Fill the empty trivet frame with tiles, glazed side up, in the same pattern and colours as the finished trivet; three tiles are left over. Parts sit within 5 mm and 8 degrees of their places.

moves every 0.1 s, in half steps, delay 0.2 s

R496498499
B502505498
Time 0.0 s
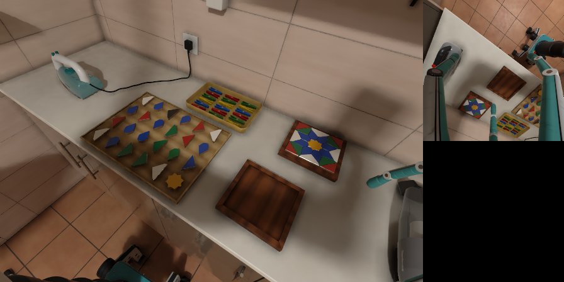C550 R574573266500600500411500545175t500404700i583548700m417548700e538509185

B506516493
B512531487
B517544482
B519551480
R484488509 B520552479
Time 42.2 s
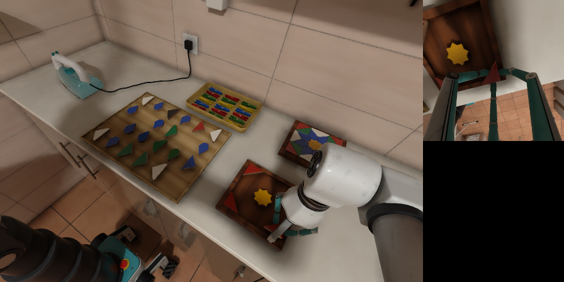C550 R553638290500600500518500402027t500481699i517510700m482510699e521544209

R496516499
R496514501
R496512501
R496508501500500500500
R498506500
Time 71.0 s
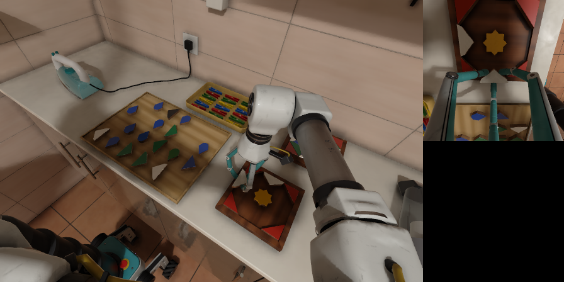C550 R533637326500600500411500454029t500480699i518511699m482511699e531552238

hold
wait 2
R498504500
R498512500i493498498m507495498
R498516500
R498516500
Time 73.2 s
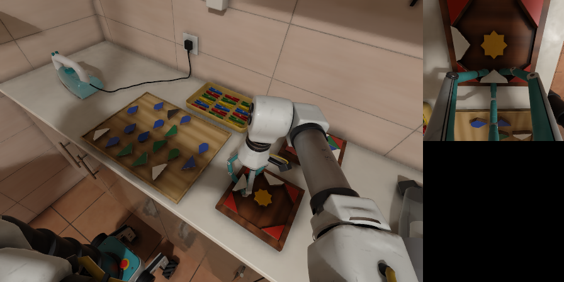C550 R534642326500600500411500455031t500479699i519512699m480511700e531554238

R494470501
R481462504500496500500t500495500i504502500m497502500
R463460513500492500500
R436466525500486500500t500496500i503501500
R414472533500480500500
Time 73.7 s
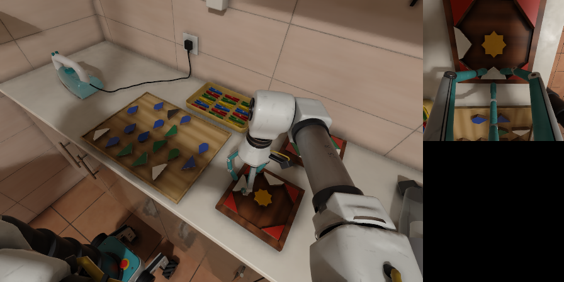C550 R532637326500600500411500454040t500474699i522513699m477513700e531553238

R394480541500474500500i501500500
R379484548500470500500e506506564
R370490553500470500500
R366492554500468500500
R366498552500468500500
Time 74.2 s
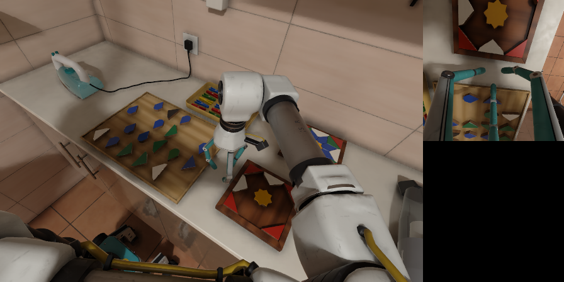C550 R509632336500600500422500437044t500471699i524514699m476514700e532554251

R366498550500468500500
R366498550500468502500
R366498550500468502500e481512608
R366498550500468500500
R368498550500468500500
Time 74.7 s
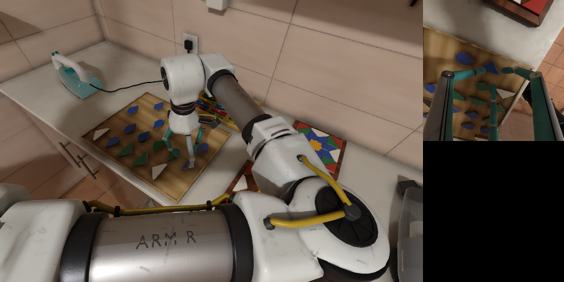C550 R483632346500600500438500422044t500471699i524514699m476514700e530558274

R366500550500468500500
R368500550500468500500
R366500552500468500500
R366498552500468500500
R366498552502470502500
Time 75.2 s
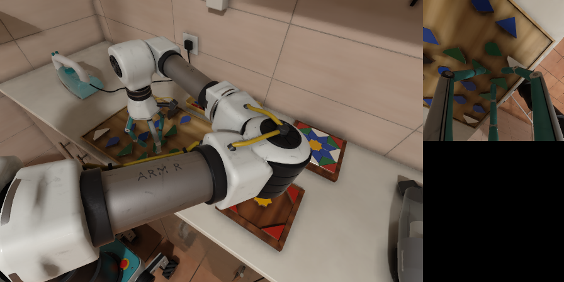C550 R452633358500600499461500408044t500471699i524514699m476514700e519561302

R366498550502470502500
R366502550502468500500
R368506550500468500500
R377514550500470500500
R388520544502474500500
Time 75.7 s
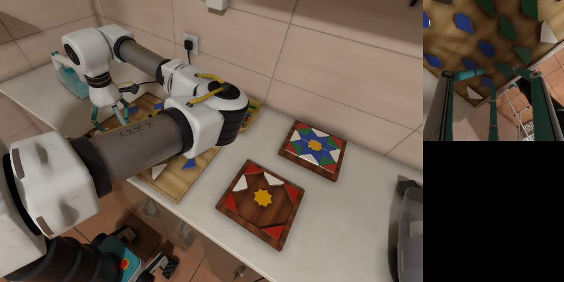C550 R426633368500600499481499402044t500471699i524514699m476514700e499563326

R410524534502478500500
R430524523502484500500
R455522514502490502500
R474516509502494502500
R489510504
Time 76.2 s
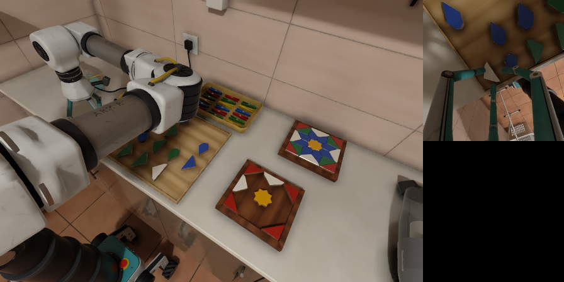C550 R405638377500600499499499400044t500471699i524514699m476514700e483566337

hold
R496500499
hold
hold
R498508498
R498518498500498498500
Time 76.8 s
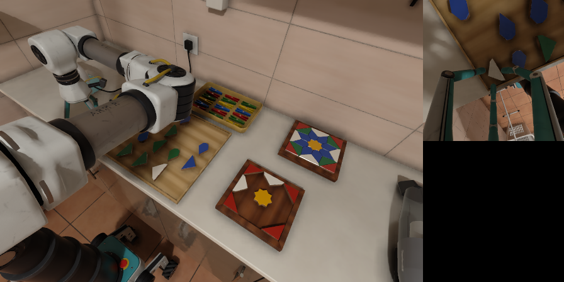C550 R403640378499600500500500400044t500471699i524514699m476514700e482566337

R498526498
R498524500t500503500i498499500m503499500
R498520500t500505500i496498500m505498500
R498516500t500505500
R498510498t500505500i496498500m504497500
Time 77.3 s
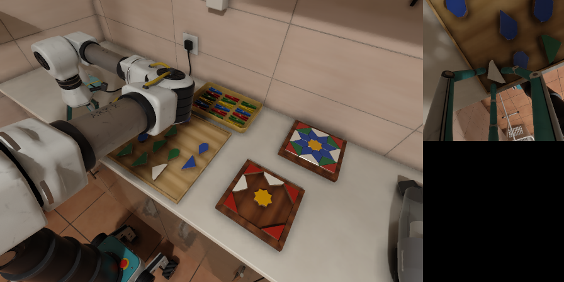C550 R403645377500600500501500400037t500475699i522513699m479512700e482569337

Rt500505500i496498500m504497500
Rt500505500i496498500m504497500
Rt500501500i500499500m501500500
Rt500504498i495496498m506497498
Rt500506498i493495497m508496497
Ri492495497m508495497
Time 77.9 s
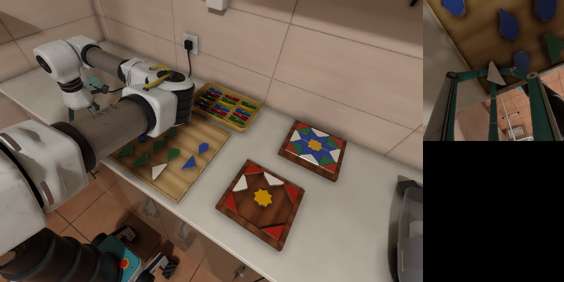C550 R403646377500600500501500400030t500479699i519511699m482510700e482569337

Ri492496498m507496498
R498500500
hold
hold
R498484500
R500466500
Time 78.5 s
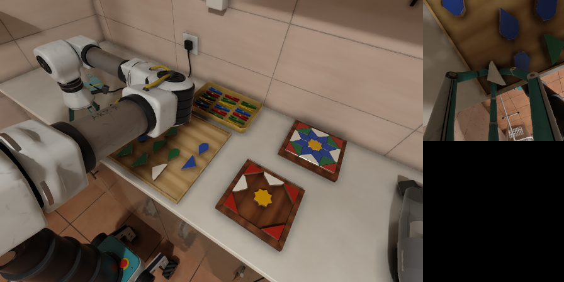C550 R403646377500600500501500400029t500480699i519511699m483510699e482569337

R510450492500504500500
R526446482500510500500
R549450469500518500500
R571456459500526500500
R589468448500532500500
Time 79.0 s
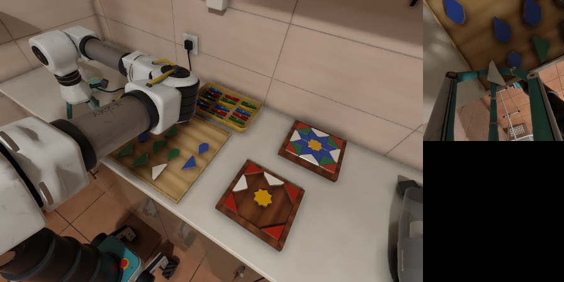C550 R409636374500600500494500400029t500480699i519511699m483510699e487565335

R603478440500538500500
R610490435498540500500
R610496433498540500500
R610498433498540500500
R610498435498540500500
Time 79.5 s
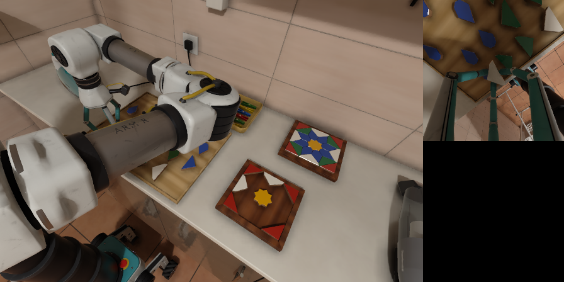C550 R430633362499600500469500405029t500480699i519511699m483510699e507564318

R612498436498540500500e578490380
R612498434498540498500e570484377
R610496433498540498500e563482372
R608496433498540498500e554484368
R608496435498540500500i493494498m508497498e547482360
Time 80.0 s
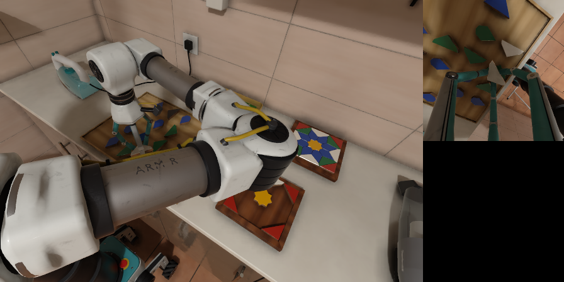C550 R458633347499600500439500420029t500480699i519511699m483510699e524561292

R610498435498540500500
R610498433498540500500
R612498434498540498500
R612496434500542498500
R612496434500542498500i491496497m506497498
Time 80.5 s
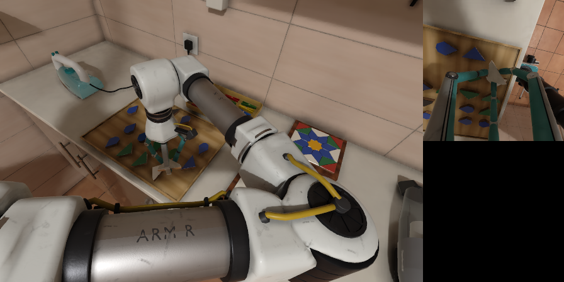C550 R483633332499600500418499443029t500480699i520511700m484510699e532558262

R610498433500540498500
R610498433498540500500
R610498433498540500500
R610498435500540498500
R608502433500540498500
